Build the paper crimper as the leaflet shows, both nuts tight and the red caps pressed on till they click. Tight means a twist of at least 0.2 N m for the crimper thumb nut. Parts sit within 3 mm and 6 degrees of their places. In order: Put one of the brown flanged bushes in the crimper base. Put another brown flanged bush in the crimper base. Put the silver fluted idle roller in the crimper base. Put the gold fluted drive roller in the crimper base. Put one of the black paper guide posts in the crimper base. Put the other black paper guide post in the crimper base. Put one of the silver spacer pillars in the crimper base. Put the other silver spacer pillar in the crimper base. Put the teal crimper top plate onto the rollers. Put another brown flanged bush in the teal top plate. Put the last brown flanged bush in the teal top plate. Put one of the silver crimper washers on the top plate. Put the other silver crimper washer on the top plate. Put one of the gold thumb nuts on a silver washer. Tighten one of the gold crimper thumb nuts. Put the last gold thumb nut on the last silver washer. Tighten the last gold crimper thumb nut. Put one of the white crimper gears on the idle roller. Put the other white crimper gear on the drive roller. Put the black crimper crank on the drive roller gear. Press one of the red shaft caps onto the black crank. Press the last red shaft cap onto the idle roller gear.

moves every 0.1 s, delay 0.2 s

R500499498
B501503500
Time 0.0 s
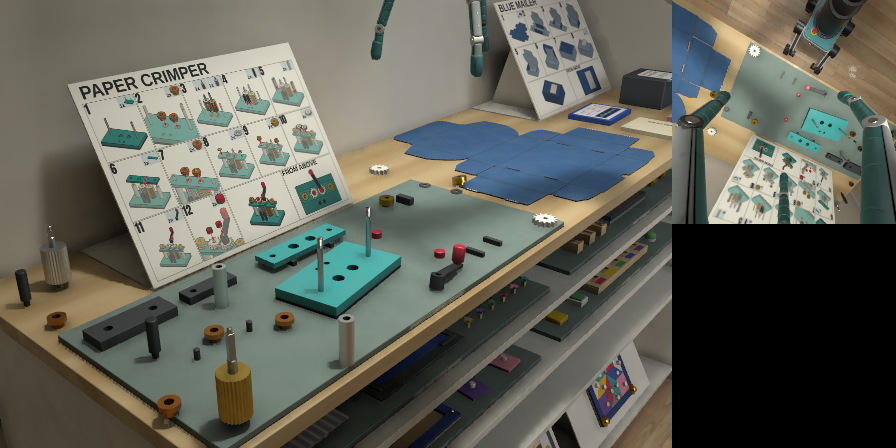C524 R536549507500600500431500428175t500404700i583548700m417548700e611517539

B503512500
B506524500
B508536499
B511546499
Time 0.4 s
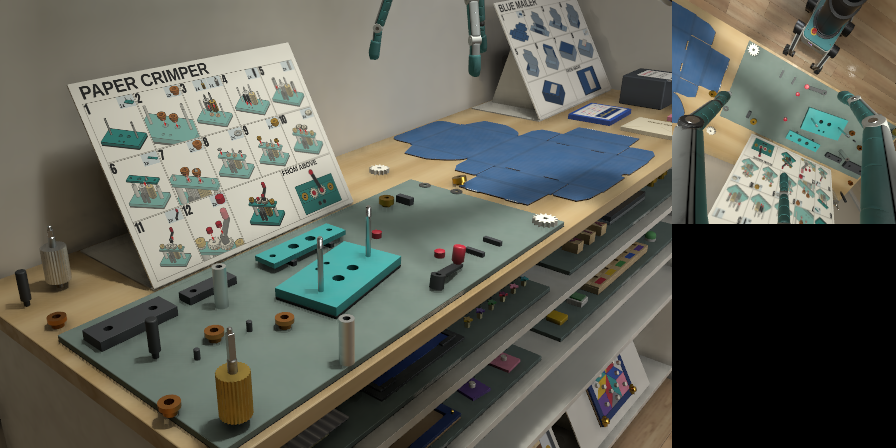C524 R533549505500600499431499428175t500404700i583548700m417548700e606517536

B513554499
B515560499
B515563499
B515563499
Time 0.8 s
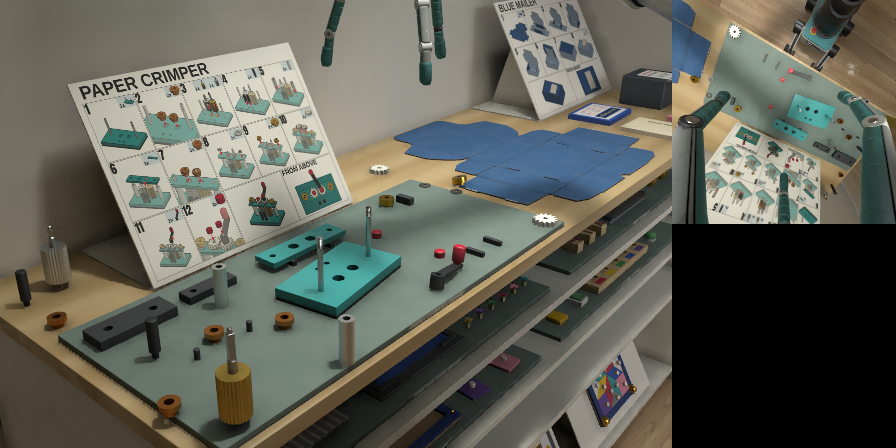C524 R512549491500600500431500428175t500404700i583548700m417548700e586516523

B515561500
B514557500
B513551499
B511543499
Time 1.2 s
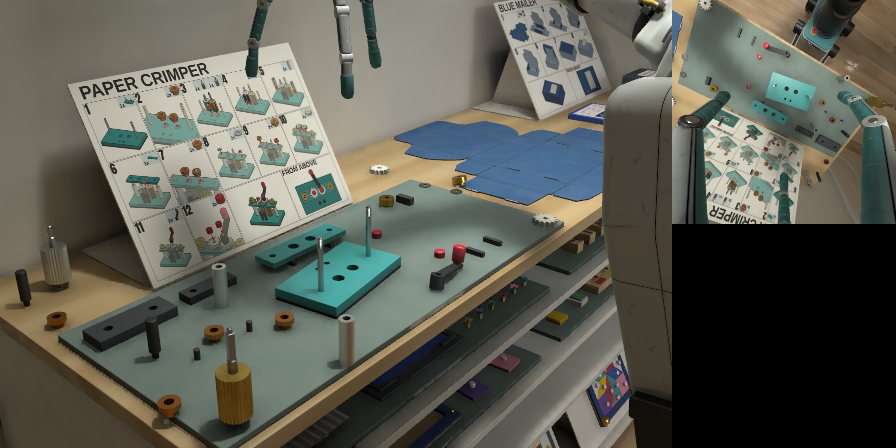C524 R489549476501600500430501428175t500404700i583548700m417548700e565517509

B508534500
B505523500
B503511500
hold
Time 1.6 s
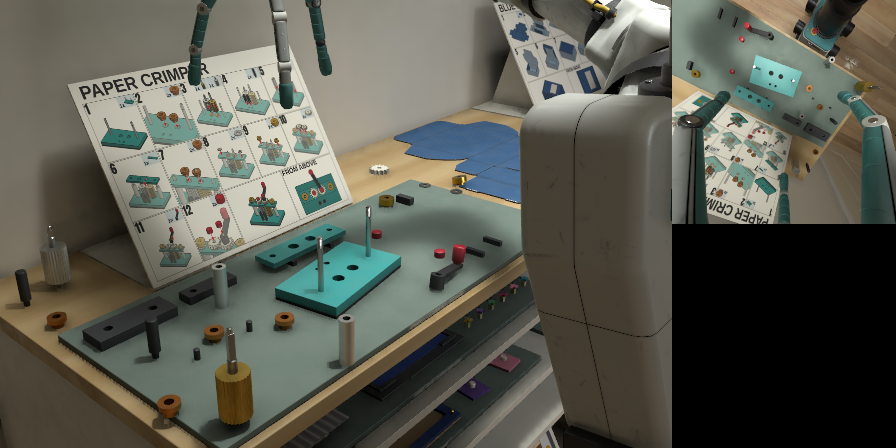C524 R476549468501600500430501428175t500404700i583548700m417548700e553517501

hold
hold
hold
hold
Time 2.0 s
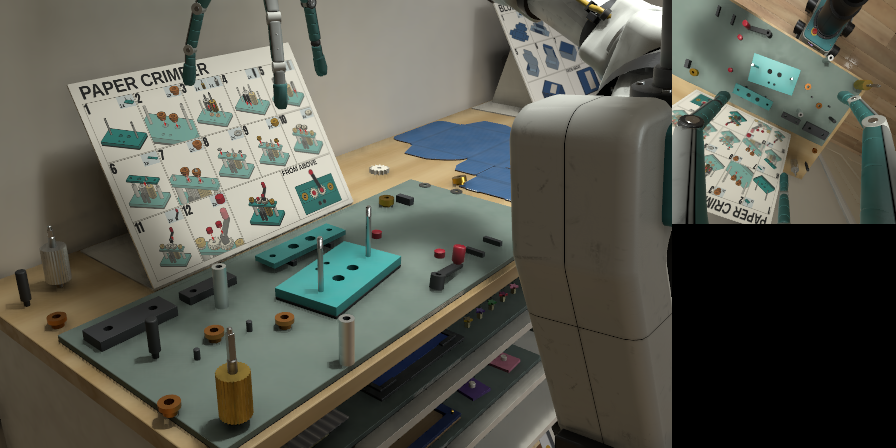C524 R477549469500600500430500428175t500404700i583548700m417548700e553517502

hold
hold
hold
hold
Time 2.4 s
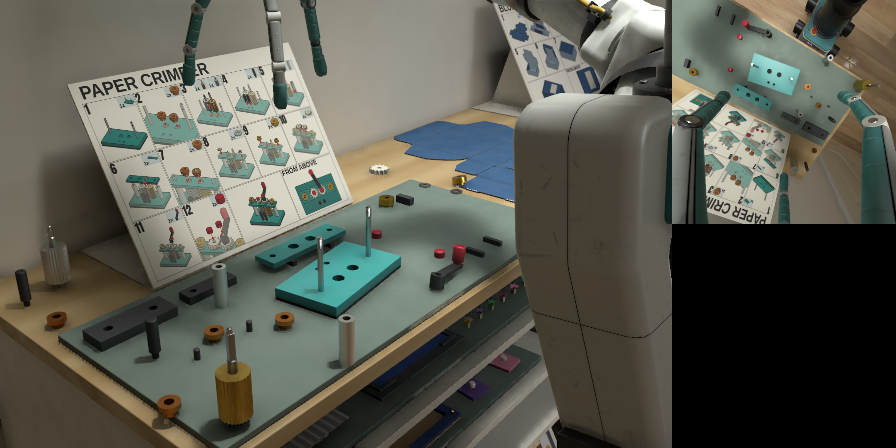C524 R476549468500600500430500428175t500404700i583548700m417548700e552517501

R494504497500501500500t500501500i499499500m501499500e501497500
R487511495500502500500t500507500i494497500m506497500e498492498
R477520492500504500500t500512500i490494500m510494500e494487493
R468527489500506500500t500511500i490495500m510495500e490483489
R460534486500507500500t500511500i491495500m509495500e480486485
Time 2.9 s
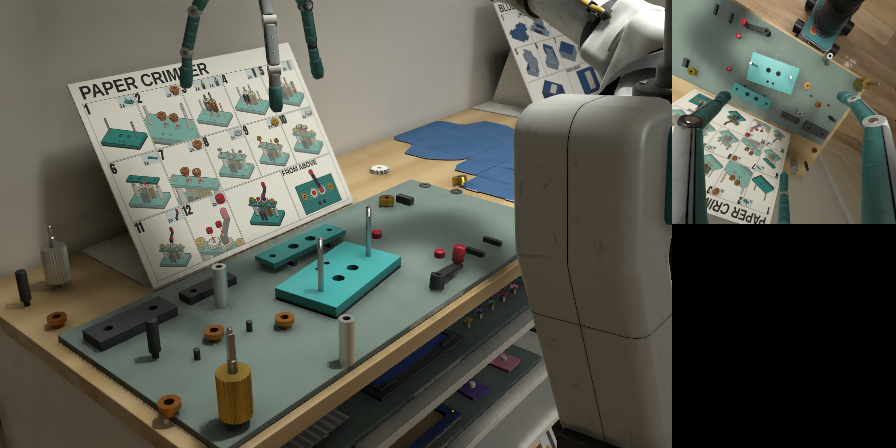C524 R474551468501600500429500429170t500409700i579546700m421546700e551515500

R456538484501508501500t500511500i490495500m510495500e472498485
R454541484501508501500t500511500i491494500m509494500e466510486
R453542485500508501500t500511500i491494500m509494500e464517485
R452543485500508501500t500511500i491494500m509494500
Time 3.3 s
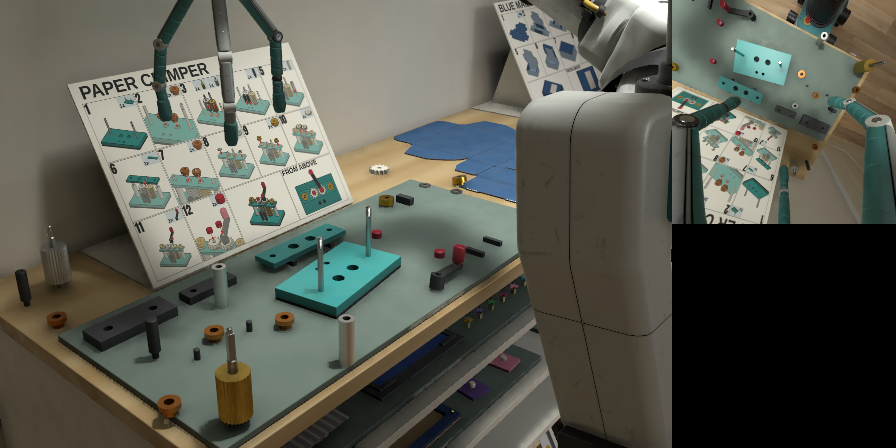C524 R461563464501600500424501435140t500424700i566538700m434538700e543512494

R452544485500508501500t500511500i490495500m510495500
R451544487501508501500t500511500i490495500m510495500
R451544488501509501500t500511500i490495500m510495500
R450544486501509501500t500511500i490494500m510494500
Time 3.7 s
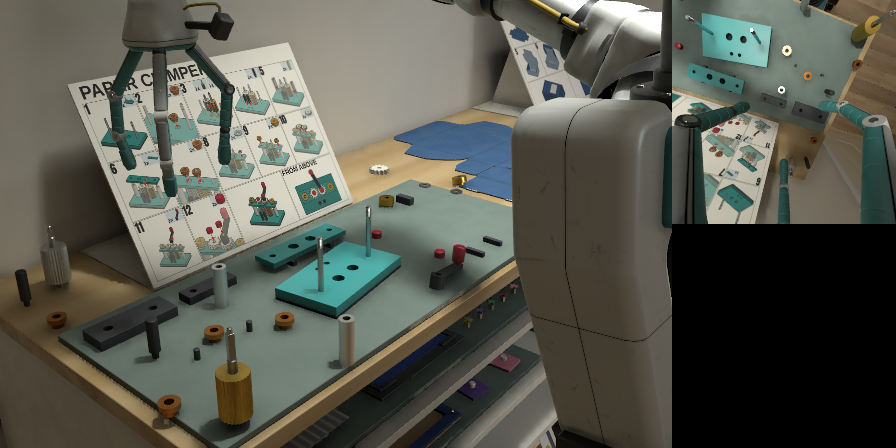C524 R445577459501600500418501443112t500438700i554531700m446531700e529519488

R450544484500509501500t500511500i490494500m510494500e460525466
R449544484500508501500t500512500i490494500m510494500e459525460
R450542485501508501500t500512500i490494500m510494500e460530456
R453541485501508501500t500512500i490494500m510494500
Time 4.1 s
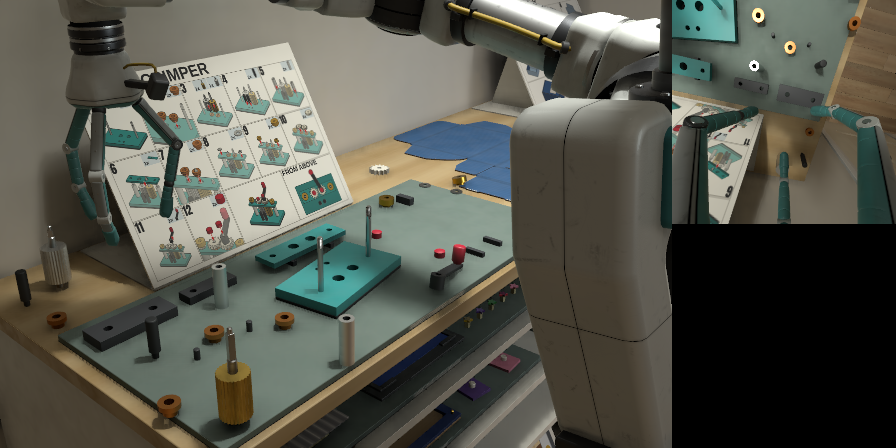C524 R429592455502600500413501451083t500453700i542524700m458524700e515527476

R459538486501507501500t500512500i489494500m511494500
R469531488501505501500t500511500i489494500m511494500
R480522491501503502500t500506500i495497500m505497500
R490513495t500503500i495497500m505497500
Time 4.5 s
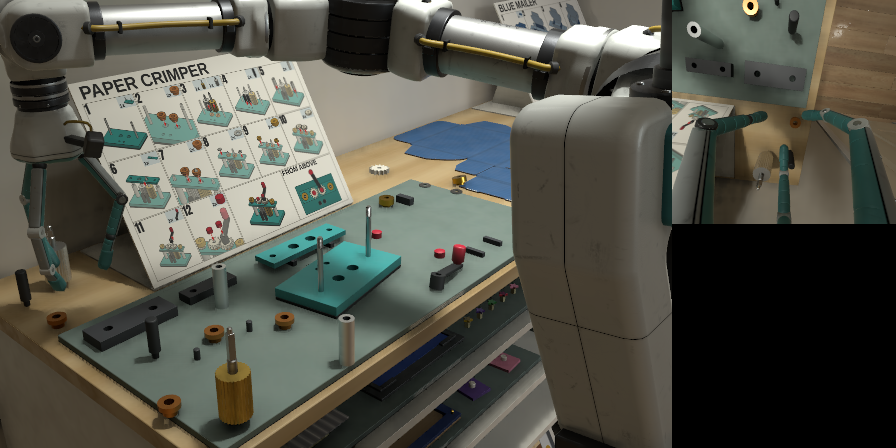C524 R414606451502600500409501459053t500469700i529517700m471517700e504536461

R496506498500501501500t500506498i494496498m506496498
Rt500501500i498499500m502499500
hold
Ri502501501
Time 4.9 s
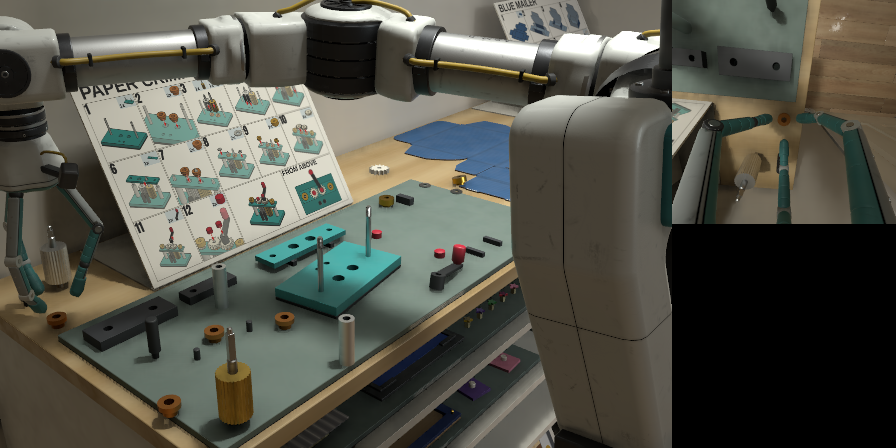C524 R410610450501600500408501461036t500476699i521512699m479512699e502539458

Rt500499500
hold
hold
R502498498
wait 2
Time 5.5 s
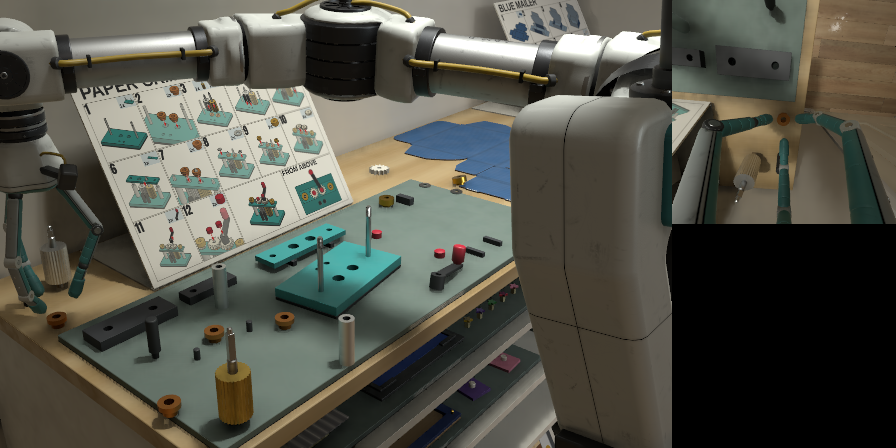C524 R410610449501600500408500461040t500474700i523513700m477513700e502539458

R501498498
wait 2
R502507500
R502515501501501500500
R502521502
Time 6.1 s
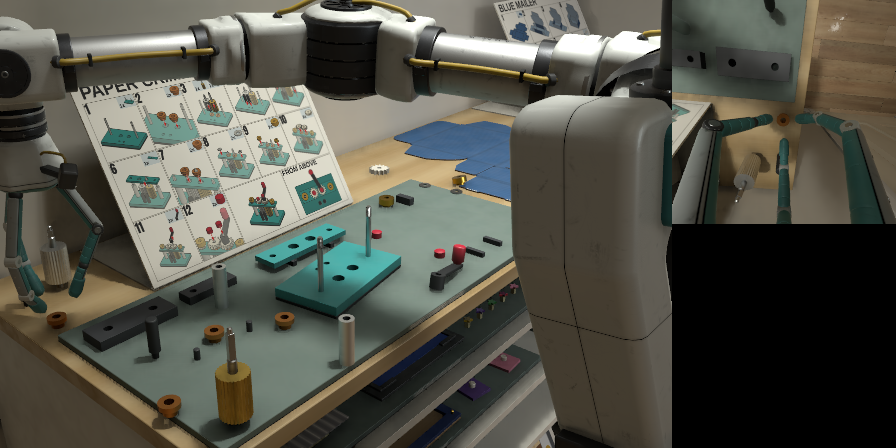C524 R410610449501600500408500461040t500474700i523513700m477513700e502539458

R501521502
R501514501
hold
R500502499
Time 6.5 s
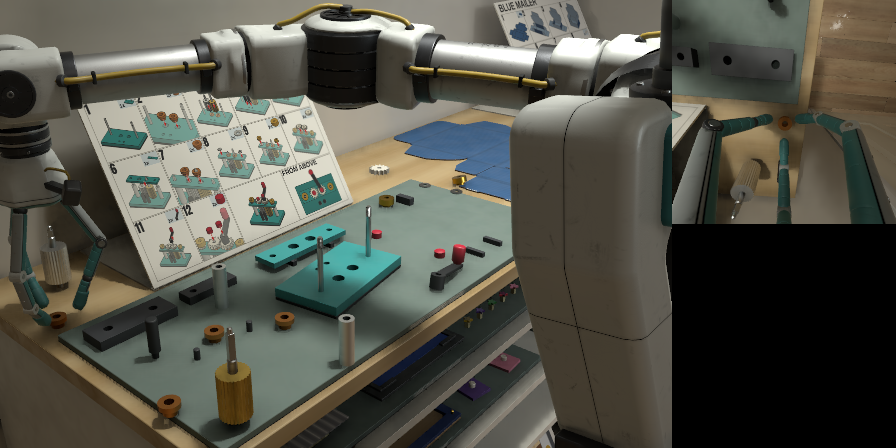C524 R410617450501600500408501462040t500474700i523513700m477513700e502543459

hold
hold
hold
R501499498t500505500i495497500m505497500
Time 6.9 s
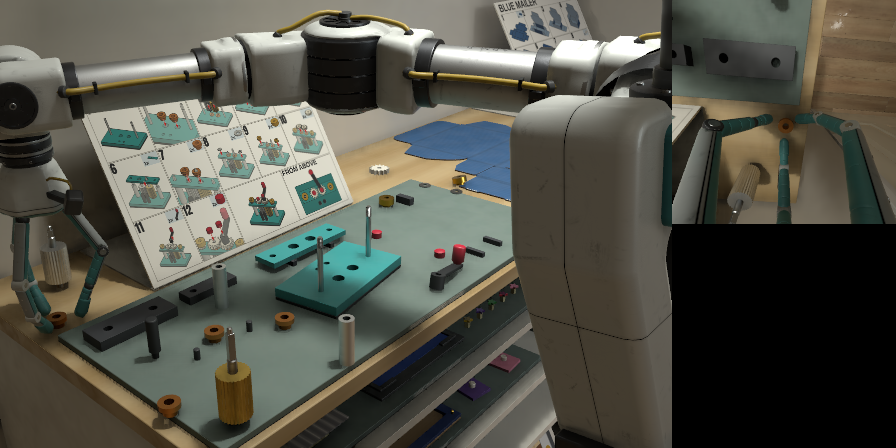C524 R410618450501600501408501462040t500474700i523513700m477513700e502543459

R501499496
Rt500505500i495497500m505497500
Rt500505500i495497500m505497500
Rt500505500i495497500m505497500
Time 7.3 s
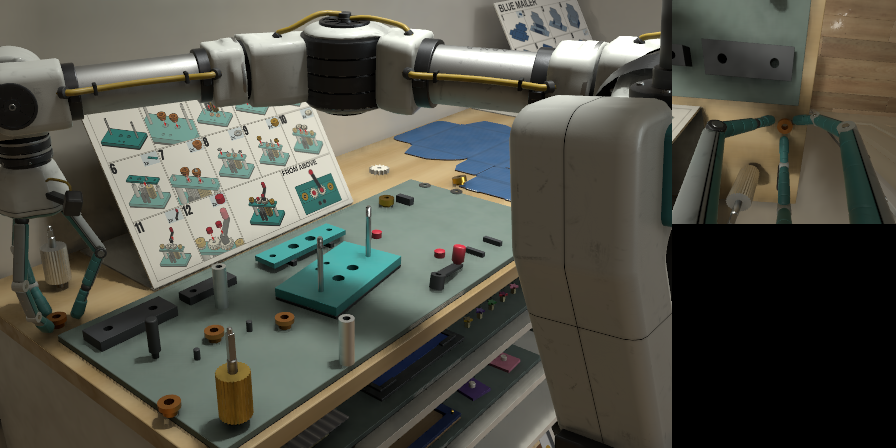C524 R410618450501600501408501462029t500479699i518510700m482511700e502543459

Rt500505500i495497500m505497500
Rt500505500i495497500m505497500
Rt500503499i496498498m504497498
Rt500507497i490494496m510494496
Rt500511495i484491493m516491493
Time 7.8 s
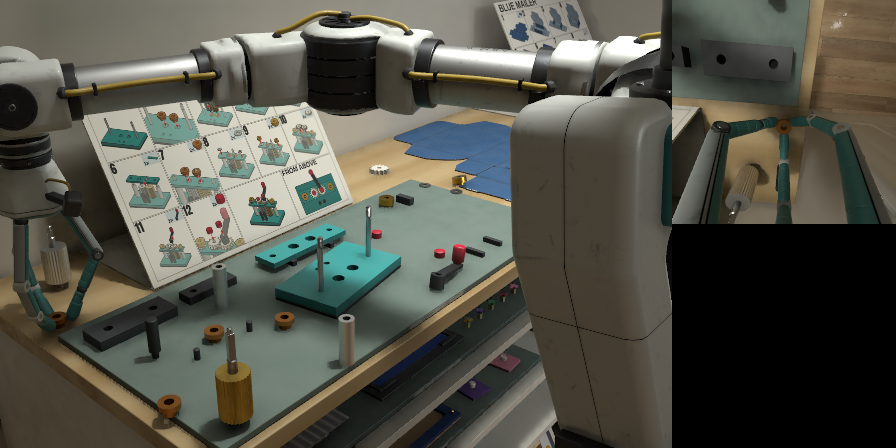C524 R410618449501600501408501462020t500483700i514508700m486508701e502543459

Rt500512495i484490493m516491493
Rt500511496
hold
Rt500510497m515493494
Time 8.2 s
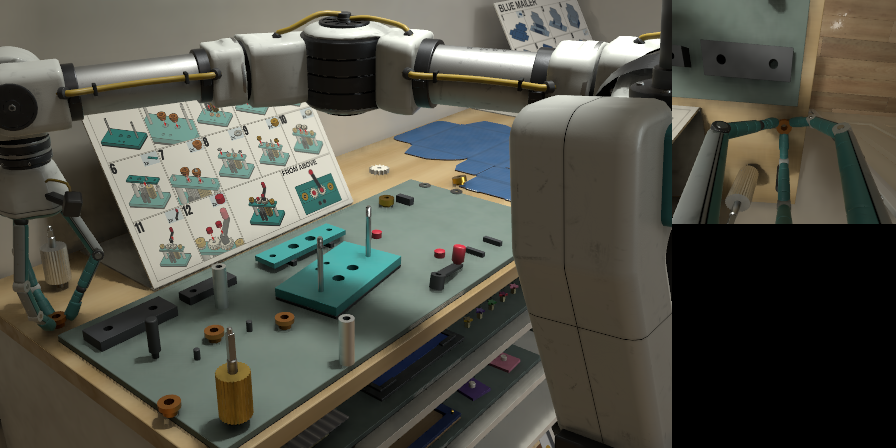C524 R410618449501600501408501462018t500485698i513508699m487507699e502543459

hold
R502494500
R503484501
R506470502e504484505
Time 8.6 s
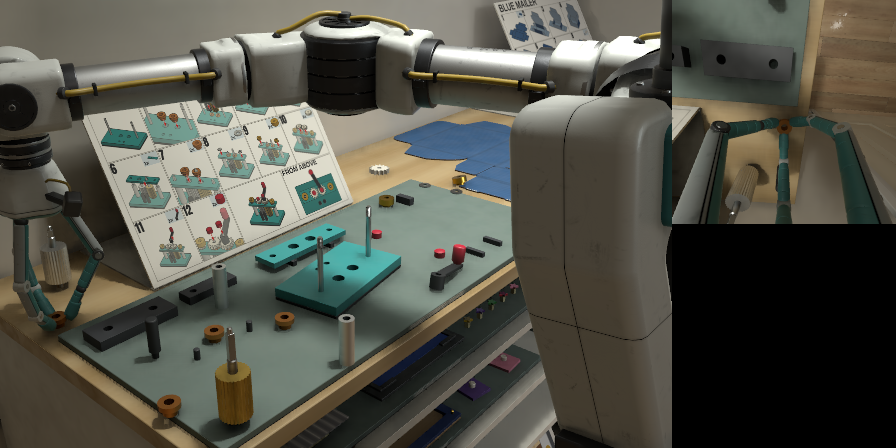C524 R410618449501600501408501462018t500485698i514508700m487507699e502543459

R511456501e509474511
R523449503500496500500
R540452505500487500500
R555461508499479500500
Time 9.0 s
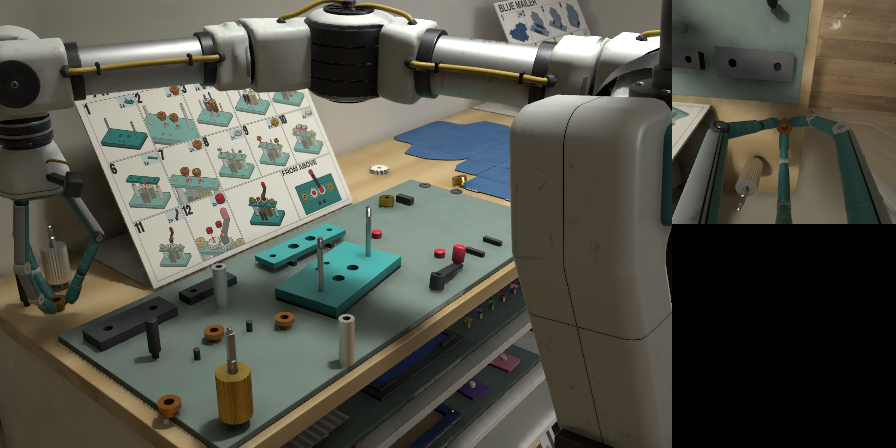C524 R412608450500600501408500462018t500485698i514508700m487507699e505536463

R565471511499475499500
R570479513499474499500e551490555
R573484515500475499500i483491493m516494494e554491551
R574486516500475499500e557493547
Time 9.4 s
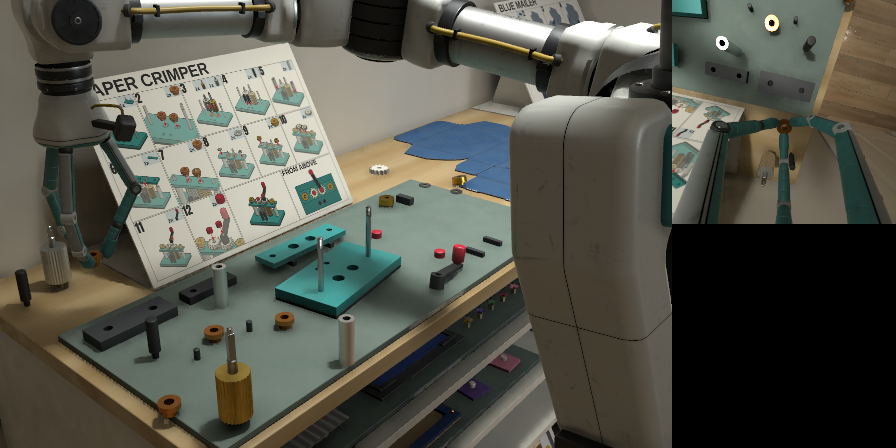C524 R429596453499600501418500442018t500485698i514508700m487507699e520530482

R574487515500475498500e558495542
R573487514500475498500
R574486514500475498500
R575485514500475498500
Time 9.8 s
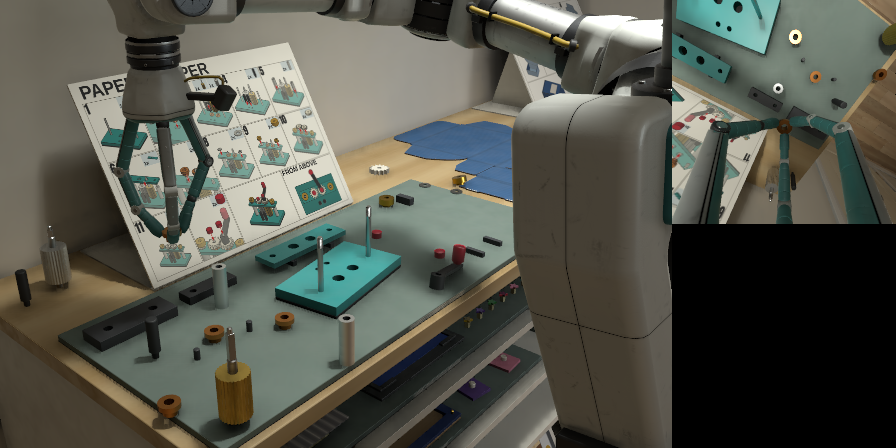C524 R452591459499600501438500422018t500485698i514508700m488508699e539527497

R575484513500474498500
R573487512499474498500
R570496511500473498500e563506519
R561510510500476498500t500509498i481492493m515493495e557511515
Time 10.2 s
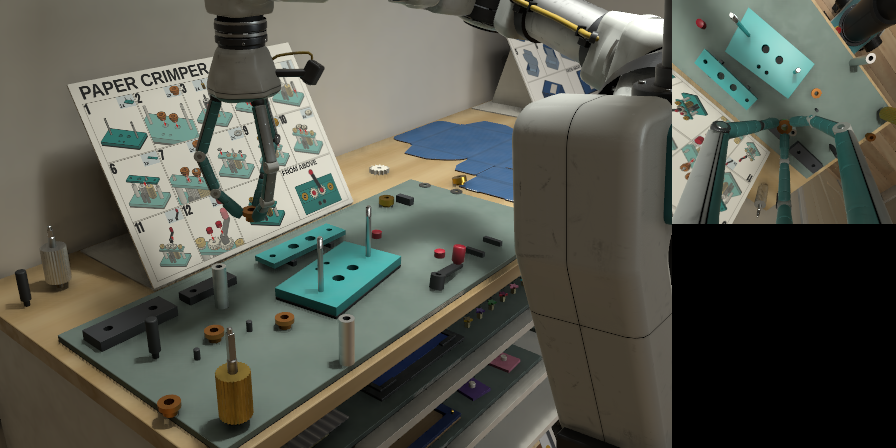C524 R477587464499600501463501407018t500485698i514508700m488508699e560527507

R546528508500484499500
R529542505
R514552502
R506552499500499499500
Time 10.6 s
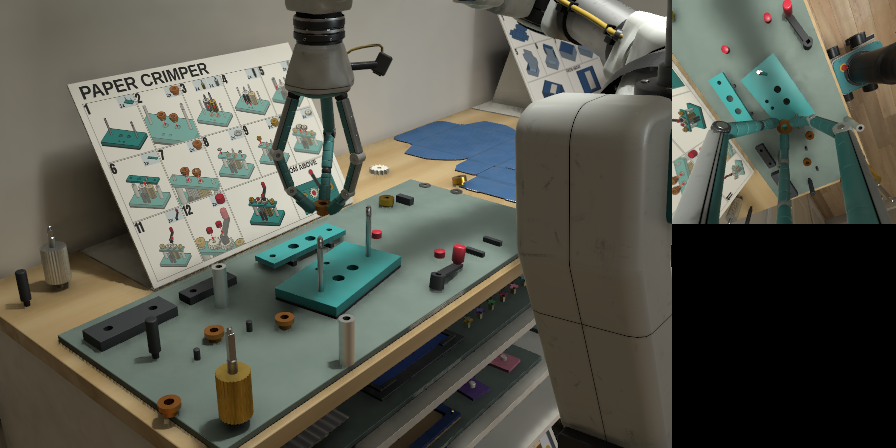C524 R496591467500600501486501401018t500485699i514508700m487508699e576532511

R501543498
R500530498
R499516498
hold
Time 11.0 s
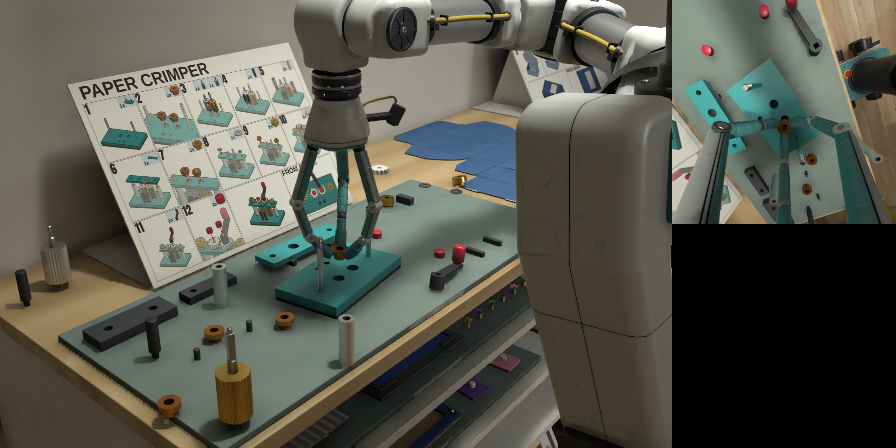C524 R498607468501600501487501401018t500485699i514509700m487508699e578541512

Ri482490492
hold
hold
hold
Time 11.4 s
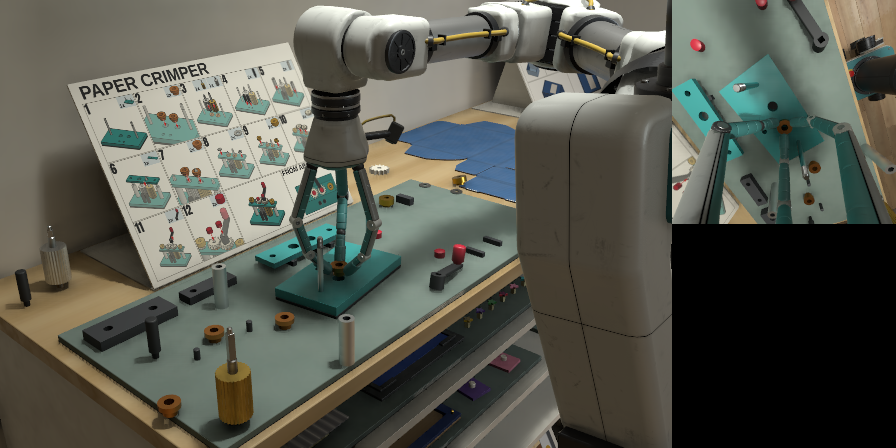C524 R498610467501600501487501401018t500485699i513508699m487508699e577542512

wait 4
R499500498
hold
R499501498
Rm516494494
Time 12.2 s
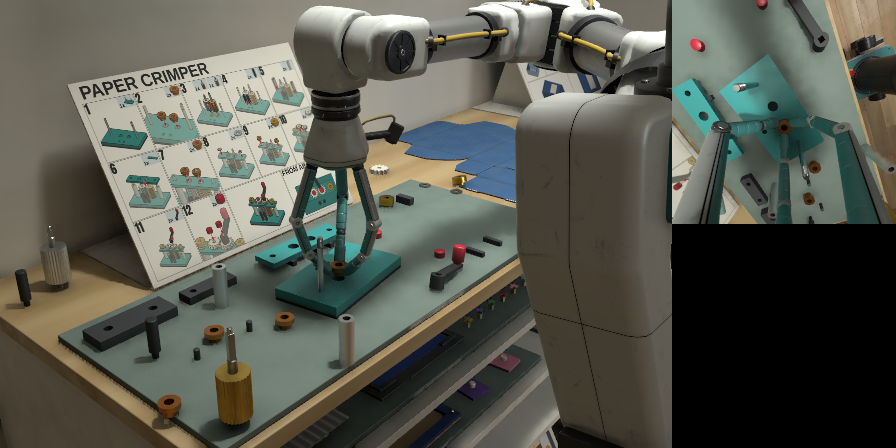C524 R498610467501600501487501401018t500485699i513508699m487508699e577542512

R500501498
hold
R500501498
R500501498
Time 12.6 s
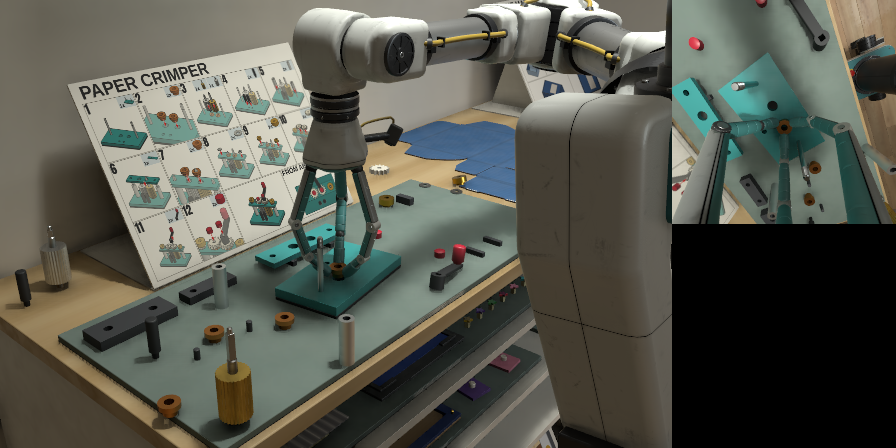C524 R497611467501600501487501401018t500485699i513508699m487508699e577543512

hold
R500501498
hold
R500501498
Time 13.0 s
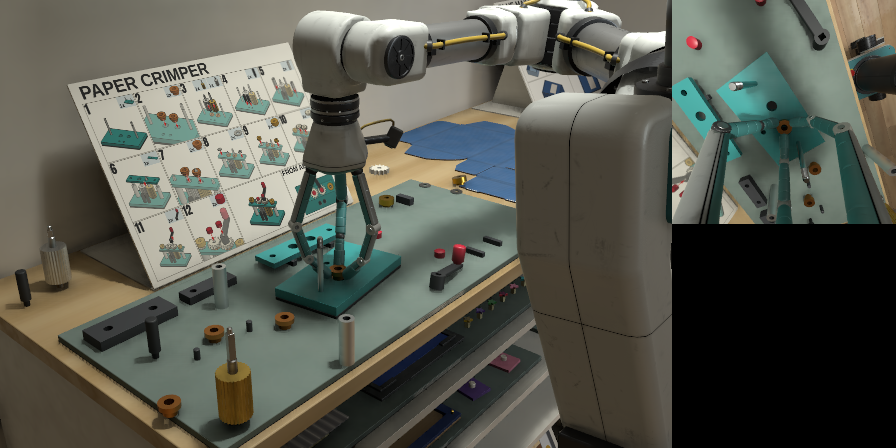C524 R497612467501600501487501401018t500485699i513508699m487508699e577543512

hold
R500501498
R500501498
R500501498
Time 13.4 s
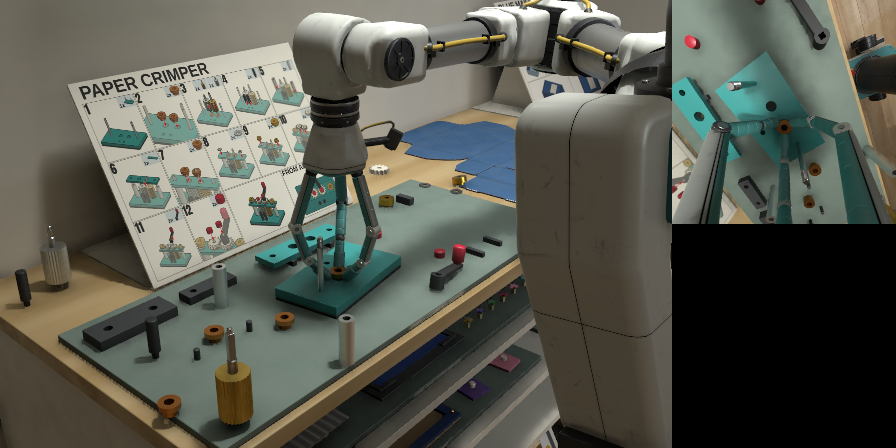C524 R497612467501600501487501401018t500485699i513508699m487508699e577543512

R500501498
hold
hold
hold
hold
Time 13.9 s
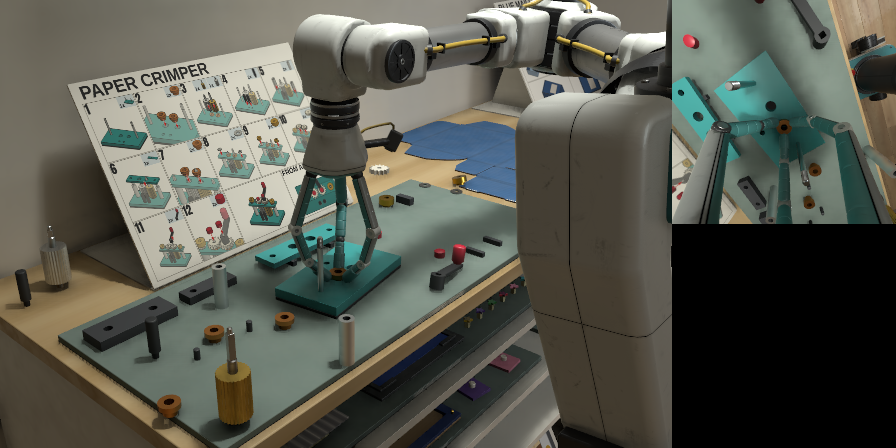C524 R497613467500600501487501401018t500485699i514508699m488508699e577544512

R500499499t500505499i490495497m509497498
R500500498t500501500i499500500m501500500
R500501498t500499500i501500500m499500500
Rt500499500i501501500m498501500
Rt500498500i502501500m498501500
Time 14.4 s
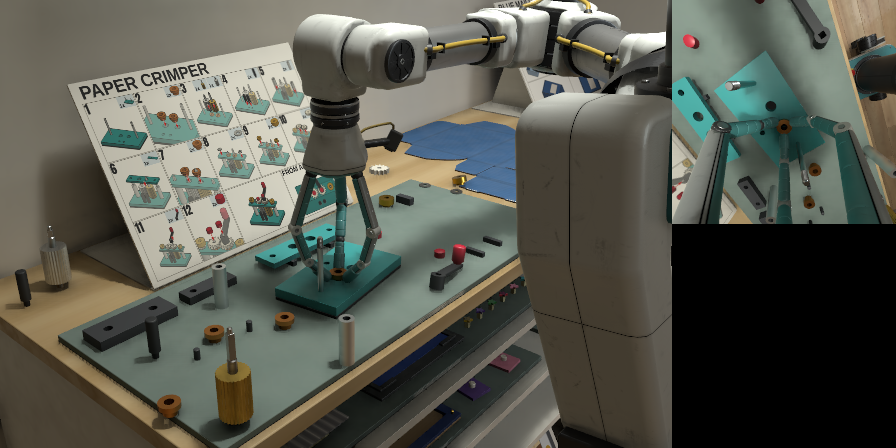C524 R497612467500600501487501401020t500483699i515508699m487508699e577544512

Rt500497500i502502500m497502500
Rt500491500i508505500m491506500
Rt500489500i510507500m489507500
Rt500488500i510507501m489507501
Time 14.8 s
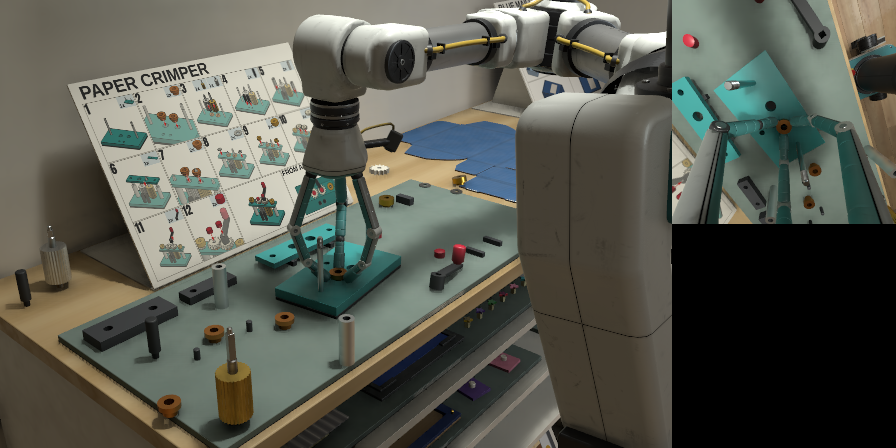C524 R497613467500600501487501401025t500481699i516509698m484509698e577544512

Rt500492500i507505501m492505501
Rt500497501m495502502
Rt500505499i495497499m504497499
Rt500517496i482489495m517489495
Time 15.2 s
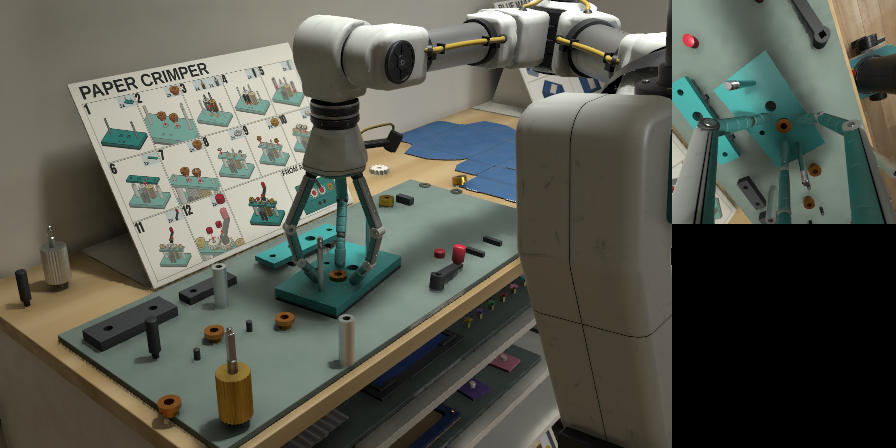C524 R497613467500600501487501401045t500469699i524514699m477514698e577544512

R500500498t500526492i469482489m530482489
R500494498t500522494i474485490m527484490
R500484498t500490504i513507504m487507505
R500471498t500484506i517510506m482511506
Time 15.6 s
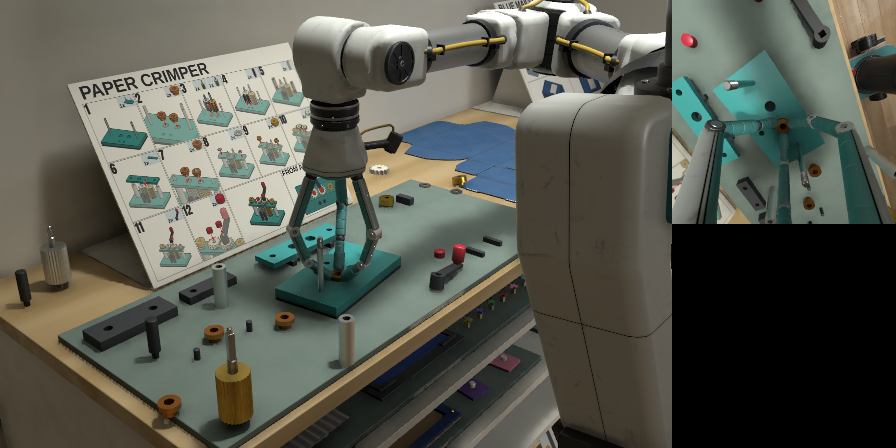C524 R497612466501600501487501401011t500486695i510506695m491505695e577544512

R501454497t500482505i520512506m480513506
R498442493t500495501i506504501m494504501
R492436485t500502499i498499499m502499499e485464494
R482442474t500504499e472464491
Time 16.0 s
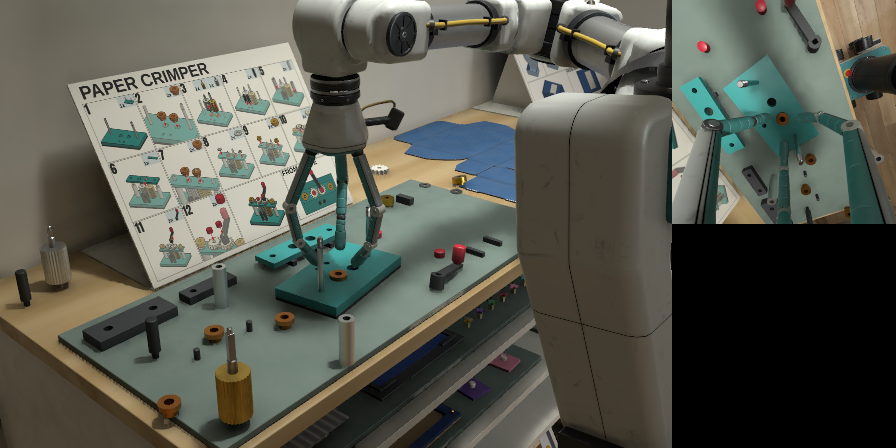C524 R497600466500600501487501401050t500469701i527516701m473516701e576537512

R472459460500501499500
R464478448500502500500i499499500m501499500
R460494440500503500500t500501500
R459502436500503500500
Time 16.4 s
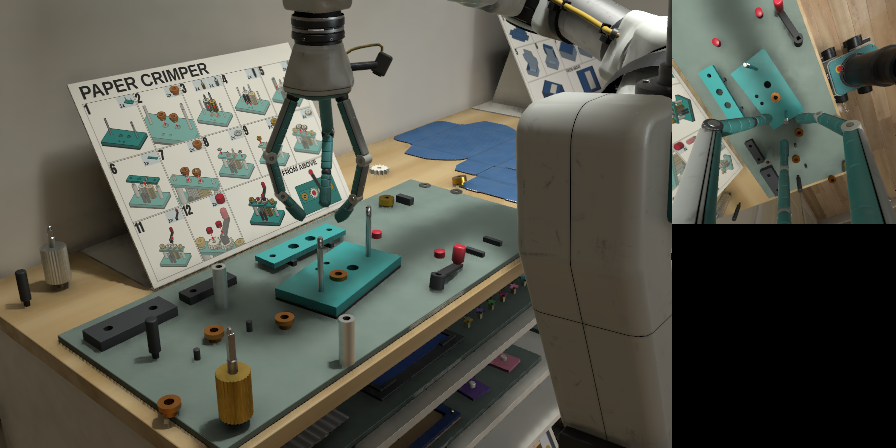C524 R490585455501600501486501401042t500473700i524514700m476514700e563527507

R459504435499503500500e437495470
R458505436e440493466
R456505436500503501500
R456506437
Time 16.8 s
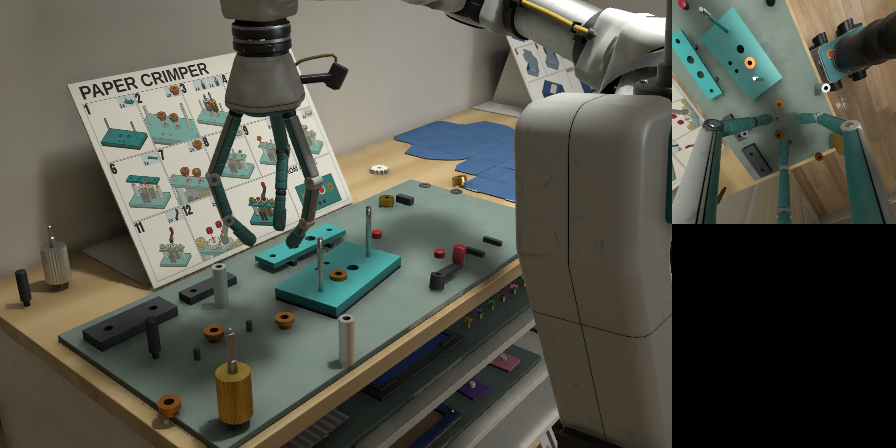C524 R476586435501600501483501401041t500474700i523513700m477513700e541524497

R458506439500503501500
R461510443
R465518447499502501500
R472529456
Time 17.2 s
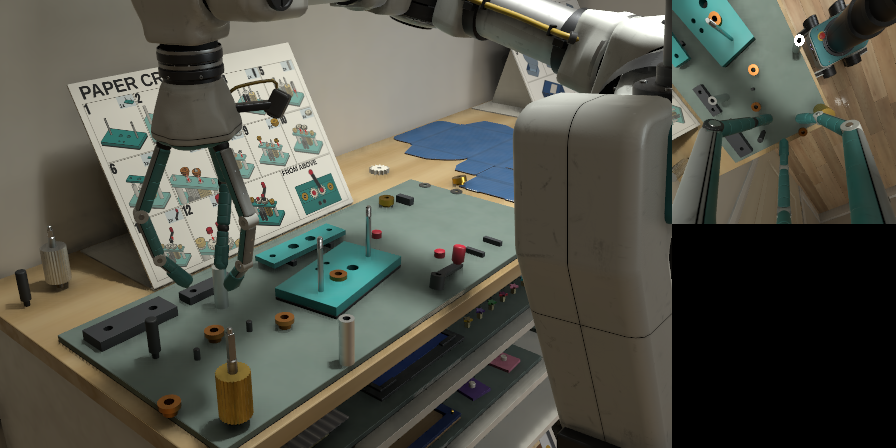C524 R462589415501600501480501402040t500474700i523513700m477513700e522523483

R481539470e478518479
R489542483500501501500e488521491
R495539493e494519497
R499530497
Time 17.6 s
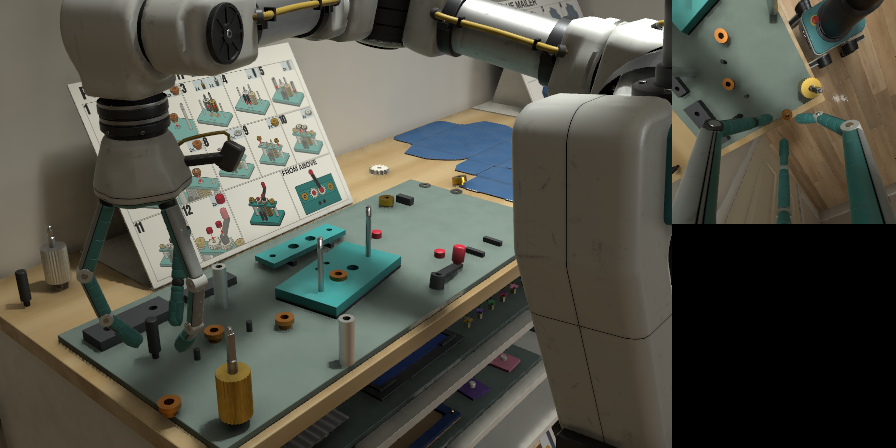C524 R454600404501600501479501402040t500474700i523513700m477513700e513529474

R500517498
hold
hold
R500500499
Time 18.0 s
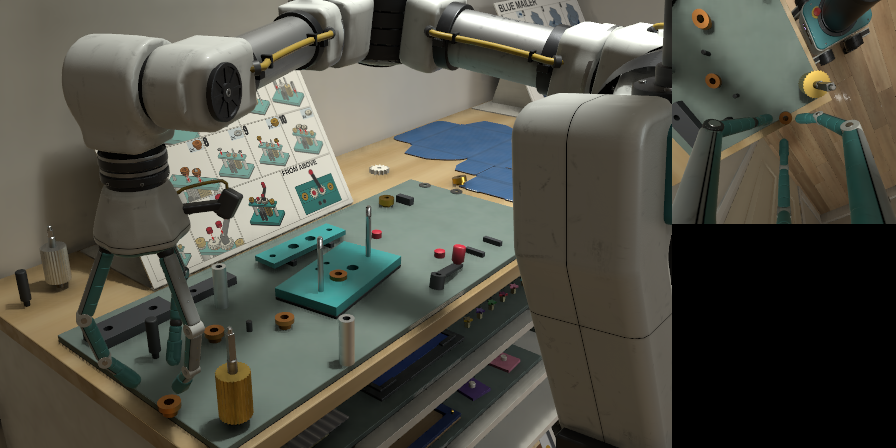C524 R454608403500600501479501402040t500474700i523513700m477513700e512533473

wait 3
R501507498
R502516497
R502522497
R502522498
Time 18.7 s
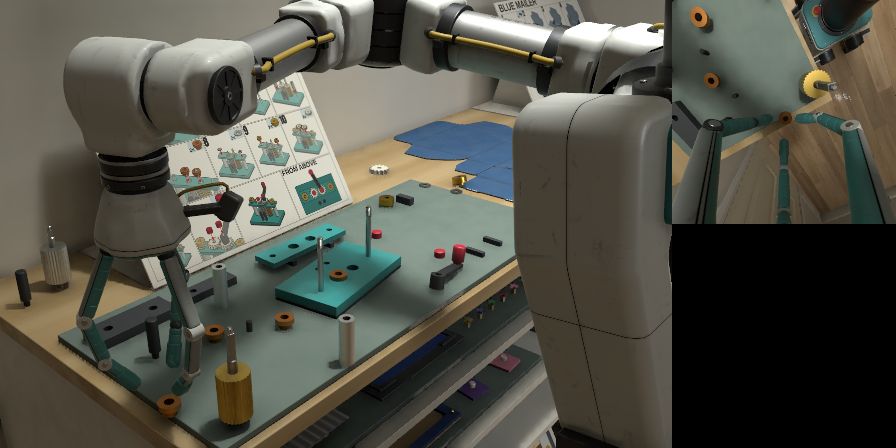C524 R454609403500600500479500402040t500474700i523513700m477513700e512534474

R501516498
hold
hold
hold
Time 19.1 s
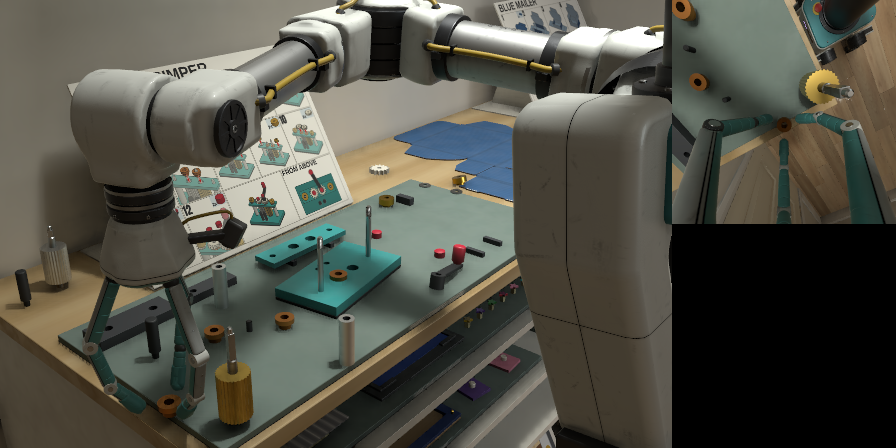C524 R454616403500600500479501402040t500474700i523513700m477513700e512537474

hold
R501499499t500505500i495497500m505497500
R503498500
Rt500505500m505497500
Rt500505500i495497500m505497500
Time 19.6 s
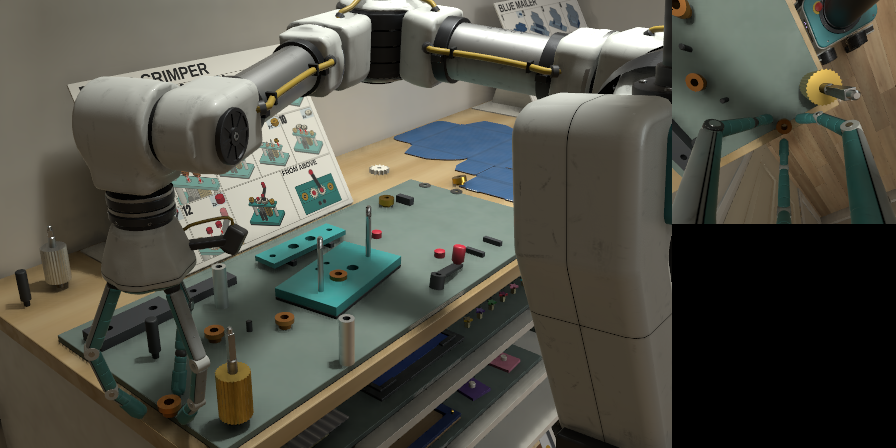C524 R454616403500600500479501402035t500476700i521512700m479512700e512537474

Rt500505500m505497500
Rt500505500i495498500m505497500
Rt500505500i495497500m505497500
Rt500501500i499499500m502499500
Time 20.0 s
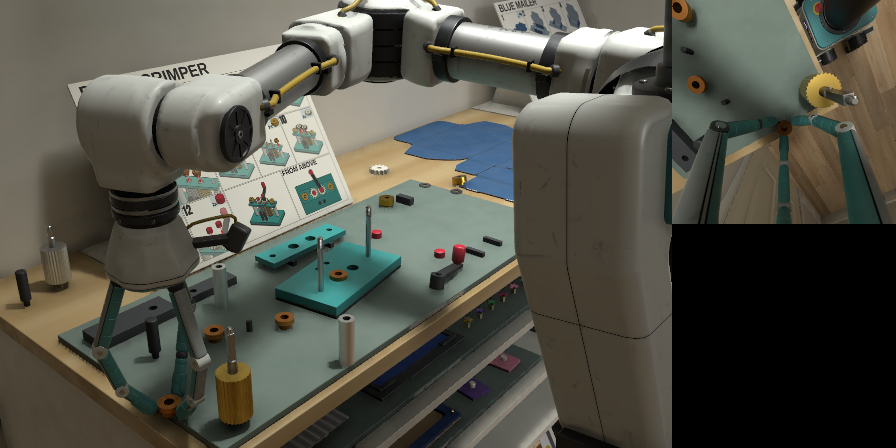C524 R455616403500600500479501402022t500483700i515509700m485509700e512537474

Rt500505498i493496497m508496497
Rt500509496i488493495m514492494
Rt500513495i483491493m517490492
R500498498i484492494
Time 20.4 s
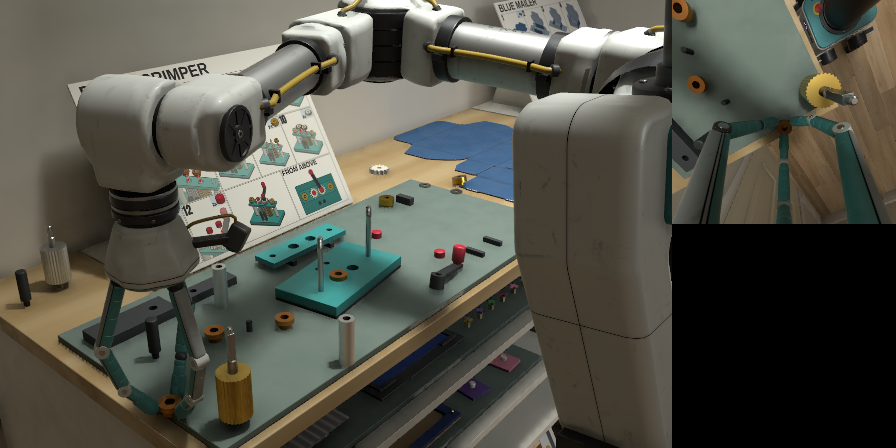C524 R455616403500600500479501402019t500484699i514508700m486508700e512537474

R500489499m516490493
R502478501t500511497
R506465511i484493494
R510457523
